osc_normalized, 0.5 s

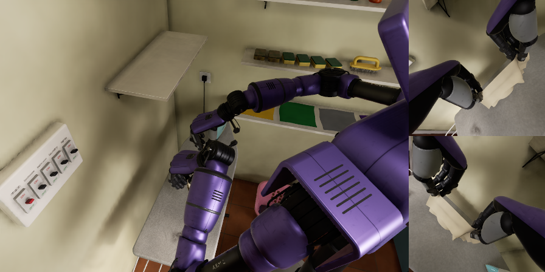R 731 245 1094, 1 0 -100, 57 82 0, 0, tips 26 69 218, 38 91 221, 7 91 219, -22 88 213, -49 92 192. L 583 407 1094, 3 2 -100, -87 -50 -4, 0, tips 27 -74 215, 37 -98 219, 7 -93 218, -22 -92 212, -48 -96 191. Camera -97 732 2089, 63 -37 -69, -50 -87 2

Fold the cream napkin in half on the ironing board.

[0.178, 0.186, -0.037, -0.093, -0.162, -0.001, 1.00, 0.000, 0.000, 0.000, 0.000, 0.000, 0.000, 0.000, 0.000, 0.000, 0.000, 0.000, 0.000, 0.000, 0.000, 0.000, 0.187, 0.164, -0.031, 0.171, -0.169, -0.029, 1.00, 0.000, 0.000, 0.000, 0.000, 0.000, 0.000, 0.000, 0.000, 0.000, 0.000, 0.000, 0.000, 0.000, 0.000, 0.000]
